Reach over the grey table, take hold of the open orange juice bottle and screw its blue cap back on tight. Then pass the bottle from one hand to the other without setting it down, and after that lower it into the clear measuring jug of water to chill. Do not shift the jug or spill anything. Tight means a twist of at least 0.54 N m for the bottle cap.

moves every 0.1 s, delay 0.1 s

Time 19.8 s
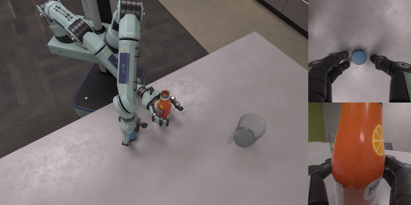C556 R524750397573500432432499427082t500444677i515549678m485549678e416692480 L475764377500600499473499404053t500538676i515463678m485463678e479646452

Rt500505500i500495500m500495500
Rt500505500i500495500m500495500
Rt500505500i500495500m500495500
Rt500505500i500495500m500495500
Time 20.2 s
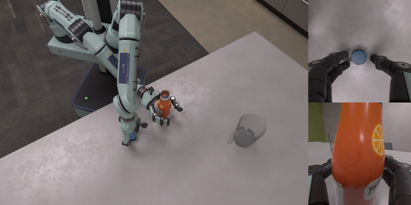C556 R524750397573500432432499427071t500450677i515543678m485543678e416692480 L475764377500600499473499404053t500538676i515463678m485463678e479646452

Rt500505500i500495500m500495500
Rt500505500i500495500m500495500
Rt500505500i500495500m500495500
Rt500505500i500495500m500495500
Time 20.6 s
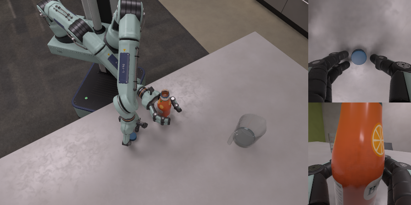C556 R524750397573500432432499427060t500456677i515538678m485538678e416692480 L475764377500600499473499404053t500538676i515463678m485463678e479646452

Rt500505500i500495500m500495500
Rt500505500i500495500m500495500
Rt500505500i500495500m500495500 L500501501
Rt500505500i500495500m500495500 L500502501
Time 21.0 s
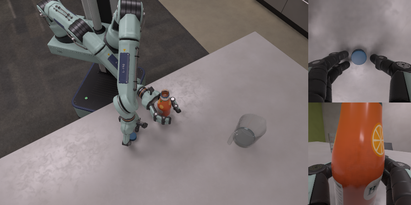C556 R524750397573500432432499427048t500462677i515532678m485532678e416692480 L475764377500600499473499404053t500538676i515463678m485463678e479646452

Rt500505500i500495500m500495500 L500503500
Rt500505500i500495500m500495500 L500504500
Rt500505500i500495500m500495500 L500504500
Rt500505500i500495500m500495500 L500500500
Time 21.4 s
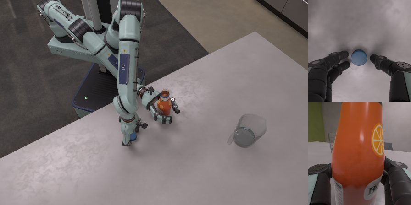C556 R524750397573500432432499427037t500468677i515527678m485527678e416692480 L475765377500600499473499404053t500538676i515463678m485463678e479647452

Rt500505500i500495500m500495500
Rt500505500i500495500m500495500
Rt500505500i500495500m500495500
Rt500505500i500495500m500495500
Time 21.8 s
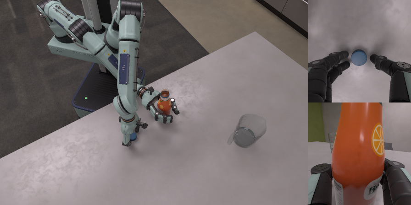C556 R524750397573500432432499427025t500474677i515521678m485521678e416692480 L475765377500600500473500404053t500538676i515463678m485463678e479647452

Rt500505500i500495500m500495500
Rt500505500i500495500m500495500
Rt500505500i500495500m500495500
Rt500499500i500495500m500495500 Li500499501m500499501
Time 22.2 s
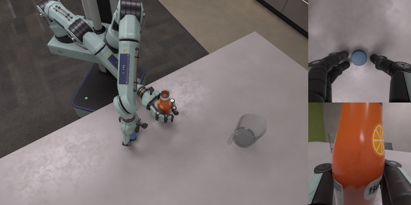C556 R524750397573500432432499427014t500479677i515515678m485515678e416692480 L475765377500600499473499404053t500538676i515463678m485463678e479647452

Rt500498500i500495500m500495500
Ri500495500m500495500
Rt500501500i500498500m500498500
Rt500508498i500496498m500496498
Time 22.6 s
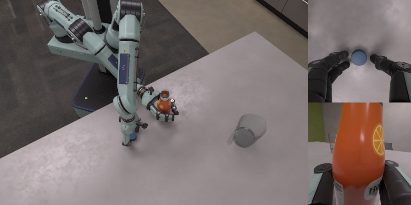C556 R524750397573500432432499427009t500478677i515510678m485510678e416692480 L475764377500600499473499404053t500538676i515463678m485463678e479647452

Rt500516494i500491495m500491495
Rt500522491i500485493m500485493
Rt500518492i500487494m500487494 Li500501500m500501500
Lt500497500i500504500m500504500
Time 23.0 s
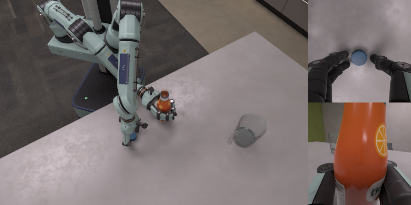C556 R524750397573500432432499427000t500489673i515502674m485502674e416692480 L475764377500600500473500404053t500538676i515463678m485463678e479647452

Rm500492497 L500500500t500496501i500506500m500505500
Ri500492497 Lm500506500
Lt500495500i500506500m500506500
Lt500494500i500506500m500506500
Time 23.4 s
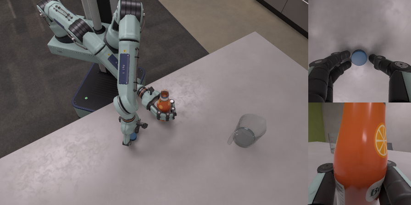C556 R524750397573500432432499427000t500489673i515501674m485501674e416692480 L475765377500600500473500404045t500535677i515468678m485467678e479647452

Lt500494500i500506500m500505500
Lt500494500i500506500m500506500
Lt500499500i500501500m500505500
Lm500505500
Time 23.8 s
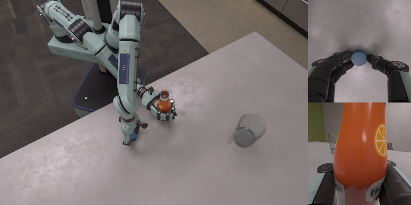C556 R524750397573500432432499427000t500489673i515501674m485501674e416692480 L475764377500600499473500404034t500529677i515472679m485474678e479647452

Lt500498499i500502499m500501499
Lt500488497i500509498m500506498
Lt500480493i500515496m500512496
Lt500475491i500519494m500517494
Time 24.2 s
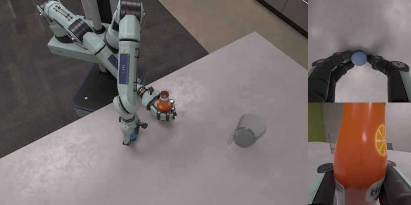C556 R524750397573500432432499427000t500489673i515501674m485501674e416692480 L475765377500600499473499404032t500528677i515473678m485475678e479647452

Lt500477491
Li500520493m500517494
hold
hold
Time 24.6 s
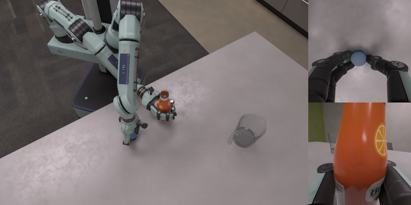C556 R524750397573500432432499427000t500489673i515501674m485501674e416692480 L475765377500600499473499404029t500526676i515473678m485476678e479647452

R500498500 L500492501
R500494500 L501479501
R500490501 L504466504500497500500
R500486501 L509458507500493500500
